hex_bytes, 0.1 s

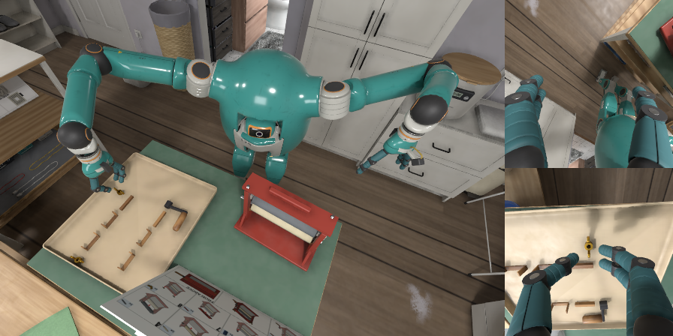R -441 713 433, 0 100 0, 42 0 91, 29, tips 0 -24 145, 12 22 147, -12 23 146. L 445 600 453, 0 100 0, -98 0 -22, 126, tips 0 75 145, 12 -74 147, -12 -74 147. Base. Camera 782, 4 81 58, 100 -5 0

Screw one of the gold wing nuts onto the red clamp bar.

7FB7FD81B800800800C52800800800800800800800800800800800800800800800000800800800800800800800800800800800800
